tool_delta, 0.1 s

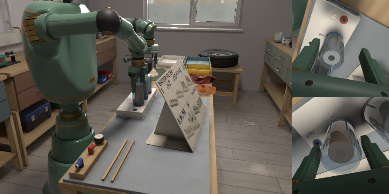R -38 398 1158, 0 100 0, 51 0 86, 67. L 13 339 1378, 0 100 0, 100 0 -1, 67. Base. Camera 539, 0 36 93, 100 0 0

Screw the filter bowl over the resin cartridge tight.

R500500500500500458484 L500500500500500500500 B500500500
